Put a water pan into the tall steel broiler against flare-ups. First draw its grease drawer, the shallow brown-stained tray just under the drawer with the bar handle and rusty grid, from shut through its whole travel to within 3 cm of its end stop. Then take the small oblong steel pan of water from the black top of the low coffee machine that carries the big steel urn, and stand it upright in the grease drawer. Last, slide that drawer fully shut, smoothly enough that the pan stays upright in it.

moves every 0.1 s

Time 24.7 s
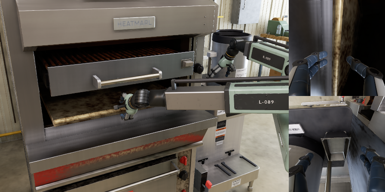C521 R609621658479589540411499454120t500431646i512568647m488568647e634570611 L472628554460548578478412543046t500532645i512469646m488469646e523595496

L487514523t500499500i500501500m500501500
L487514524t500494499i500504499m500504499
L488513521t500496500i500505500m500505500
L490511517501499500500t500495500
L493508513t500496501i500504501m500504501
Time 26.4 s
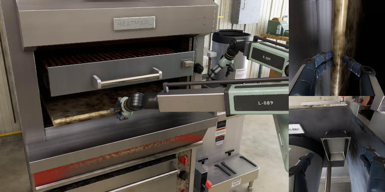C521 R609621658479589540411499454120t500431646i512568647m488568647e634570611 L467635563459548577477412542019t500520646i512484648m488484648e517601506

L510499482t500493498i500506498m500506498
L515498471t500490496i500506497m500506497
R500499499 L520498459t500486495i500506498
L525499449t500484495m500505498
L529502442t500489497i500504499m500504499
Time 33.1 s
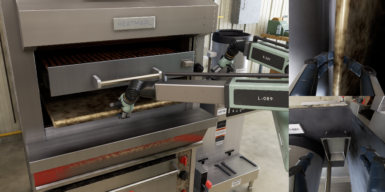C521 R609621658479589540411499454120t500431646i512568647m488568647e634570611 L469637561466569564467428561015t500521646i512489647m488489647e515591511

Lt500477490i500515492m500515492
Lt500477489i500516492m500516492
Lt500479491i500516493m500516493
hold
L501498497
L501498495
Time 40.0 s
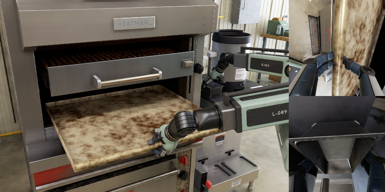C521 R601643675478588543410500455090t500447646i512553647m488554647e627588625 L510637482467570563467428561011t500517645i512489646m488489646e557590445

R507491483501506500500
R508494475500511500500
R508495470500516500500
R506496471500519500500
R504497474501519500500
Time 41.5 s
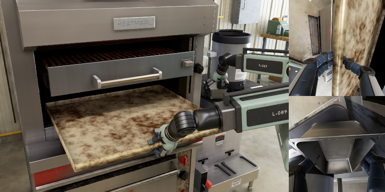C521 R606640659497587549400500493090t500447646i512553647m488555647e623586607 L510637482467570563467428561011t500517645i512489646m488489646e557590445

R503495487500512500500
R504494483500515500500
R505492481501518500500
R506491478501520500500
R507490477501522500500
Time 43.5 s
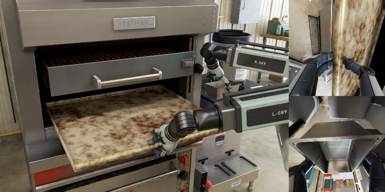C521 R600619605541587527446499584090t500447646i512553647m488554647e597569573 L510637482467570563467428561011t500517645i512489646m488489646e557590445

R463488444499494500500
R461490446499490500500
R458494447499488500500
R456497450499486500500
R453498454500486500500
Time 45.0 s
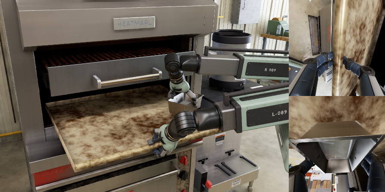C521 R544620550528587541419499558090t500447646i512553647m488554647e553570525 L510637482467570563467428561011t500517645i512489646m488489646e557590445

R488526491499499500500
R495524496
R498519499
R500513500
R500507500
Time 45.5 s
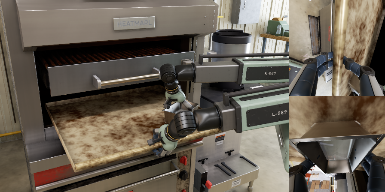C521 R541630548528587540418500558090t500447646i512553647m488554647e550578523 L510637482467570563467428561011t500517645i512489646m488489646e557590445

hold
hold
R500504501t500517500i500484500m500484500
Rt500506500i500495500m500495500
Rt500499500i500501500m500501500
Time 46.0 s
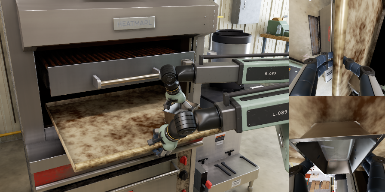C521 R541630548528587541418499557090t500446646i512553647m488555647e550578523 L510637482467570563467428561011t500517645i512489646m488489646e557590445

R500503501t500497500i500503500m500503500
Rt500495500i500505500m500505500
R501499501t500486500i500515500m500513500
R502492502t500486500i500513500
R503482504499500501500t500491500
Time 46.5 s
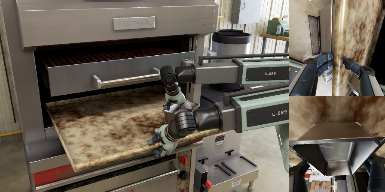C521 R541631548528587540418500557115t500434646i512566647m488566647e550578523 L510637482467570563467428561010t500517645i512489646m488489646e557590445

R506470508499499502500t500496500
R510461513499498503500
R516457520499496505500
R520457526500494506500
R521466528501493506500
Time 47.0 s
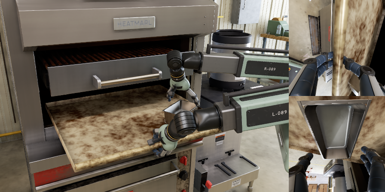C521 R545616554522589540416496554122t500430646i512569647m488569646e558565529 L510637482467570563467428561010t500517645i512489646m488489646e557590445

R519476526501494505500
R513487518501496503500
hold
hold
hold
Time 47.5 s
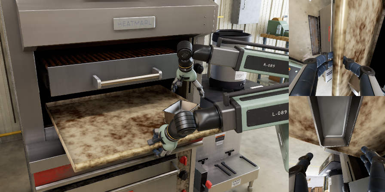C521 R550610561515590542413492549122t500430646i512569647m488569646e566561534 L510637482467570563467428561010t500517645i512490646m488489646e557590445

hold
L498497503
L495497509
L490497517501500501500
L486498524502500501500t500483493i500518491
R500499501 L482498531
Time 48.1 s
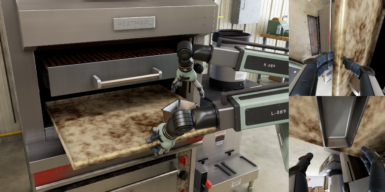C521 R550610561515590542413492549122t500430646i512569647m488569646e566561533 L508637486467570564467428561010t500517645i512489646m488489646e555590448

L480499537502500501500
L477498544502500501500
L475498549503500502500
L472498553
L471499555503500502500
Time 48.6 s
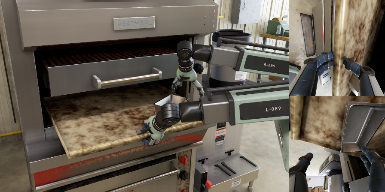C521 R550610561515590542413492549122t500430646i512569647m488569646e566561534 L499637503466568565468427560011t500518645i512490646m488490646e547591461

L470498557503500502500
L470498558
L470497559504500502500
L470497559t500481492i500517492m500517492
L471498558504499502500
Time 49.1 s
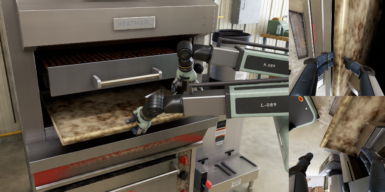C521 R550610561515590542413492549122t500430646i512569647m488569646e566561534 L487637527465566567469425558011t500518646i512490646m488490646e534593479

L472498557
L474498553503500502500
L475497550503500502500
L477497545
L479498542
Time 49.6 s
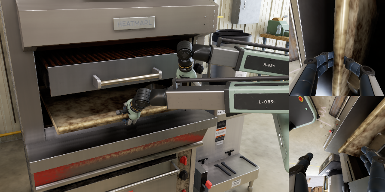C521 R550610561515590542413492549122t500430646i512569647m488569646e566560534 L475637548464564568470423556012t500519646i512490646m488490646e523594498

L481498537
L483498532
L485498527
L487498522
L490498518
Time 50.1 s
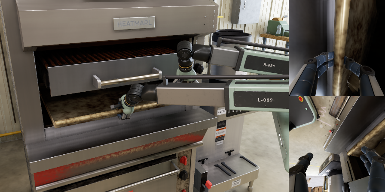C521 R550610561515590542413492549122t500430646i512569647m488569646e566560534 L468637562464564568470423556012t500519646i512490646m488490646e516594509

L492498513t500479490
L495498508
L497498504502500501500t500478489i500515493m500515493
hold
L497499503
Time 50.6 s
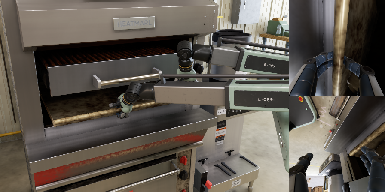C521 R550610561515590542413492549122t500430646i512569647m488569646e566560533 L467637564464564568469423556012t500518645i512488646m488488646e514594512

hold
hold
Lt500483492i500513495m500513495
Lt500497497i500499499m500499499
Lt500514500i500484501m500485501
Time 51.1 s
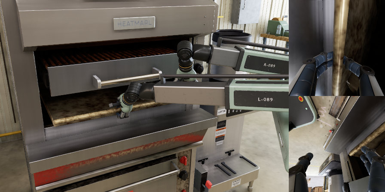C521 R550610561515590542413492549122t500430646i512569647m488569646e566560534 L467637565464564568469423556013t500517645i512487645m488487645e514594512

L497500503t500519500i500477501m500477501
Lt500522501i500476501m500476501
Lt500512500i500486500m500485500
Lt500504500i500494500m500494500
Li500499500
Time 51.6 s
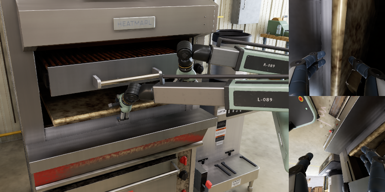C521 R550610561515590542413492549122t500430646i512569647m488569646e566561534 L466637566464563569470422555058t500538645i512463646m488463646e513595512

Li500501500m500501500
hold
hold
hold
L502496496
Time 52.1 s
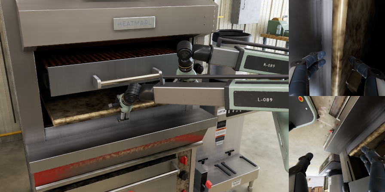C521 R550610561515590542413492549122t500430646i512569647m488569646e566560534 L466637565463563569470422555056t500537645i512464646m488464647e513595512

L505491490
L509485482
L513480474
L517478466
L520478460
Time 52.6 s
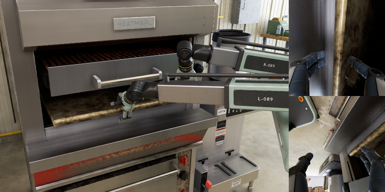C521 R550610561515590542413492549122t500430646i512569647m488569646e566560534 L470631558463563569470422555056t500537645i512464646m488464647e518590505

L520480459
L519483463
L514488473
L508493485
hold
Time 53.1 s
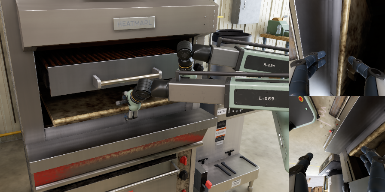C521 R550610561515590542413492549122t500430646i512569647m488569646e566560534 L477625544463562569470422555056t500537645i512464646m488464647e525585493

hold
hold
hold
hold
hold
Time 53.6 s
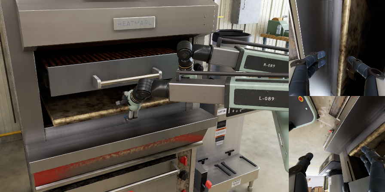C521 R550610561515590542413492549122t500430646i512569647m488569646e566560534 L477625544463563569470422555056t500537645i512464646m488464647e525585493

hold
hold
hold
hold
hold
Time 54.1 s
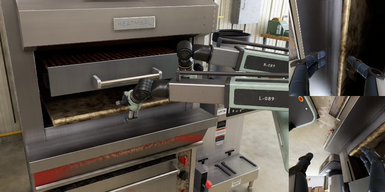C521 R550610561515590542413492549122t500430646i512569647m488569646e566560534 L477625544463563569470422555056t500537645i512464646m488464647e525584493

done
